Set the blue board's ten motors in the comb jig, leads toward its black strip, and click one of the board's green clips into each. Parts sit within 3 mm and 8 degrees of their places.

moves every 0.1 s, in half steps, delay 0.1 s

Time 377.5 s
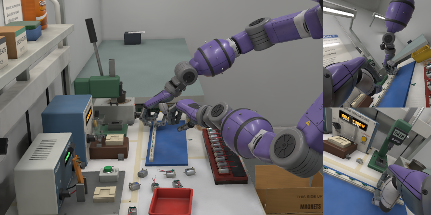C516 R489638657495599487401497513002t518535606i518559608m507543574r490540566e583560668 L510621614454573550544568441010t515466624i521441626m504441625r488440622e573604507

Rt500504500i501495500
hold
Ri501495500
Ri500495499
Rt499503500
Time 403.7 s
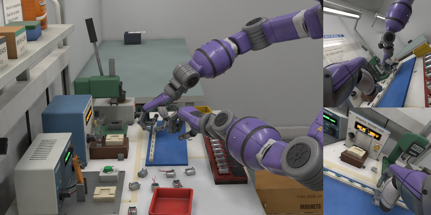C516 R488636638495599488401497513001t518535607i518559608m507543574r490540566e580560666 L510621595454573550544568441010t515466624i521441626m504441625r488440622e575603489

R500512500
R498506500
R500504500
hold
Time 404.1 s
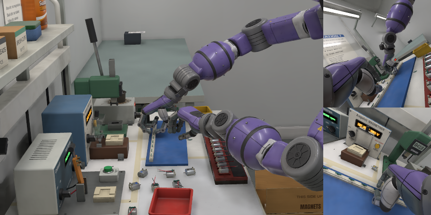C516 R488638638495599488401497513001t518535607i518559608m507543574r490540566e579561666 L510621595454573550544568441010t515466624i521441626m504441625r488440622e575603489

hold
hold
Rt500504500i501495500
hold
Ri501495500
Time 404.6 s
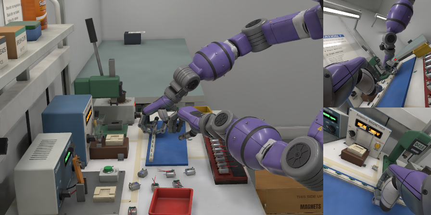C516 R489639638495599488401497513000t518537607i519556608m507543574r490540566e579561666 L510621595454573550544568441010t515466624i521441626m504441625r488440622e575603489

Rt500503500i500496500
Rt500503500
Rt500500499i500499499
Rt500502498i500498498m500500498r500500499
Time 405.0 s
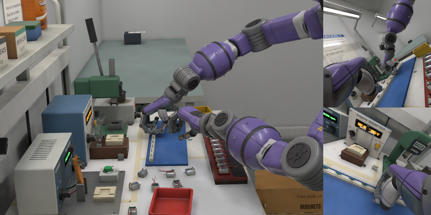C516 R489638638495599488401497513000t518540607i519553608m507543575r490540566e579561666 L510621595454573550544568441010t515466624i521441626m504441625r488440622e575603489

Rm500500497r500500497
Ri500497499m500500497
Rm500500497r500500497
Rm500500497r500500497
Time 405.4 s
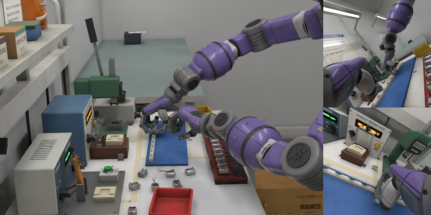C516 R489638638495599488401497513000t517540606i519552608m507543571r490540563e579561666 L510621595454573550544568441010t515466624i521441626m504441625r488440622e575603489

Rm500500497r500501498
Rr500501498
hold
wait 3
R500498498
